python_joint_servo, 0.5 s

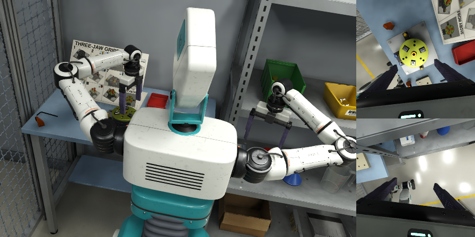R joints 107 72 -83 121 -73 108 -109, 349 -320 182, 0 0 -100, -34 -94 0, 128. L joints 109 49 -101 91 -78 93 -65, 495 280 142, 1 0 -100, 96 -28 1, 128. Torso joints 345. Base. Camera -704 -26 969, 81 5 -58, 15 -98 12
right.servo_j([1.873, 1.261, -1.447, 2.106, -1.268, 1.877, -1.900])
right.gripper.move(0.128)
left.servo_j([1.905, 0.858, -1.759, 1.594, -1.355, 1.627, -1.129])
left.gripper.move(0.128)
torso.move(0.345)
base.move(0.000, 0.000, 0.000)

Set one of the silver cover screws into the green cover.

left.servo_j([1.907, 0.649, -1.802, 1.733, -1.314, 1.502, -0.269])
left.gripper.move(0.048)
